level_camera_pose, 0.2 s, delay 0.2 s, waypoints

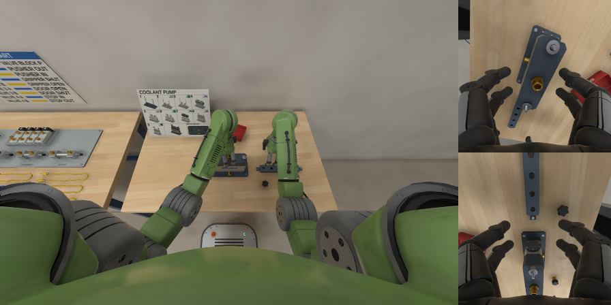R 200 671 367, 0 100 0, 1 0 -100, 73, tips 19 -45 146, 18 45 146, -18 45 147, -18 -45 147. L -16 657 360, 0 100 0, -32 0 95, 74, tips 19 45 147, 18 -45 147, -18 -45 147, -18 45 147. Base. Head 0 60. Camera 851, 0 87 50, 100 0 0
R550668342500600500501500400073t500500500i500500500m500500500r500500500 L496664340500600500468500595074t500500500i500500500m500500500r500500500 B500500500 E500500

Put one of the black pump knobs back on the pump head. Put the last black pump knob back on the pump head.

R550668342500600500501500400074i500501500 L492660337500600500452500588073t500499500i500501500m500502500r500498500
